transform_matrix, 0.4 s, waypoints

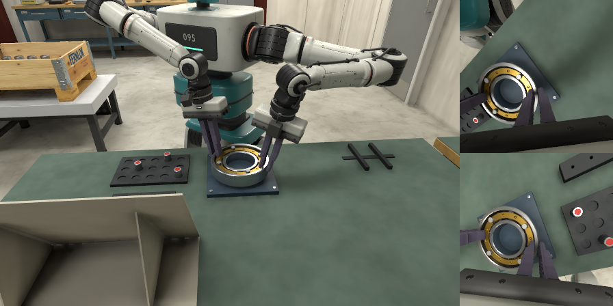R 276 178 923, -2 20 -98, 12 -97 -21, 12. L 256 339 923, 2 -20 -98, -12 97 -20, 12. Base. Camera 870 637 1405, -69 -47 -55, -56 83 -2
right matrix: 0.993 0.119 -0.023 0.276 0.121 -0.971 0.204 0.178 0.002 -0.206 -0.979 0.923; gripper: 0.012
left matrix: -0.993 -0.117 0.020 0.256 -0.118 0.972 -0.201 0.339 0.004 -0.202 -0.979 0.923; gripper: 0.012
base: 0.000 0.000 0.000

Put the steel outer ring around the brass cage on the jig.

right matrix: 0.993 0.119 -0.023 0.275 0.121 -0.971 0.204 0.179 0.002 -0.206 -0.979 0.924; gripper: 0.022
left matrix: -0.993 -0.117 0.020 0.256 -0.118 0.971 -0.209 0.337 0.005 -0.210 -0.978 0.923; gripper: 0.022
